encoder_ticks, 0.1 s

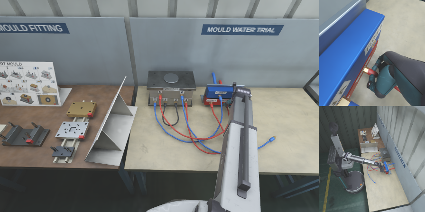R joints 23 81 170 -1 -60 75, 734 -258 39, 37 47 -80, 7 -88 -48, 0, tips 15 36 104, 19 61 103, 7 33 70, -8 29 64, -17 31 57. Torso joints 695. Base. Camera 30 171 823, 66 2 -75, 2 -100 0
2311,2974,170,2040,1367,2907,0,15,36,104,19,61,103,7,33,70,-8,29,64,-17,31,57,695,0,0,2048

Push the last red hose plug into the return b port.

2311,2974,166,2041,1366,2899,0,20,59,86,24,39,86,7,32,70,-8,28,63,-17,31,58,695,0,0,2048
